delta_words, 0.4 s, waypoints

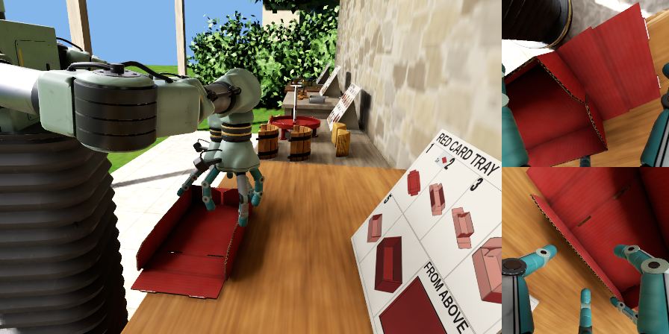R -25 315 680, 0 100 0, -26 0 97, 96, tips 0 -56 146, 48 28 147, -48 28 146. L -73 371 891, 0 100 -2, 14 2 99, 142, tips 0 109 127, 96 -57 127, -96 -56 128. Base. Camera 1187, 0 31 95, 100 -1 0

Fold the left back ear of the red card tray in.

R right 0 open 1i501500501m500500500 L left 13 down 4 away 28 tipaway 1 ccw 5t500500500i495502504m505500503 B504510461
